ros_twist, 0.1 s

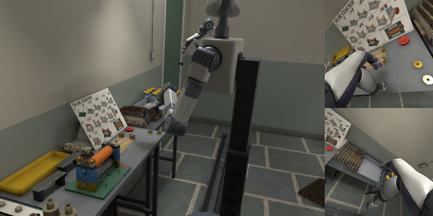R 340 -423 515, 0 0 -100, 100 0 0, 96, tips 15 -12 123, 21 106 124, 4 106 125, -13 107 122, -28 104 102. L 424 24 137, -1 0 -100, -92 -39 1, 44, tips 15 -17 124, 23 -76 125, 6 -76 125, -10 -40 66, -21 -39 59. Base. Camera -241 1412 701, 37 -88 -30, -91 -40 4

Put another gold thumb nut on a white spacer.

right_twist: {linear: {x: 0.000, y: 0.000, z: 0.000}, angular: {x: 0.00, y: 0.00, z: 0.00}}
right_gripper: {position: 0.096}
right_thumb: {thumb_x: 0.000, thumb_y: 0.000, thumb_z: 0.000}
right_index: {index_x: 0.000, index_y: 0.000, index_z: 0.000}
right_middle: {middle_x: 0.000, middle_y: 0.000, middle_z: 0.000}
right_ring: {ring_x: 0.000, ring_y: 0.000, ring_z: 0.000}
right_little: {little_x: 0.000, little_y: 0.000, little_z: 0.000}
left_twist: {linear: {x: -0.024, y: -0.211, z: -0.052}, angular: {x: -0.01, y: 0.01, z: -0.08}}
left_gripper: {position: 0.044}
left_thumb: {thumb_x: 0.000, thumb_y: 0.000, thumb_z: 0.000}
left_index: {index_x: 0.000, index_y: 0.000, index_z: 0.000}
left_middle: {middle_x: 0.000, middle_y: 0.000, middle_z: 0.000}
left_ring: {ring_x: 0.000, ring_y: 0.000, ring_z: 0.000}
left_little: {little_x: 0.000, little_y: 0.000, little_z: 0.000}
cmd_vel: {linear: {x: 0.000, y: 0.000}, angular: {z: 0.00}}
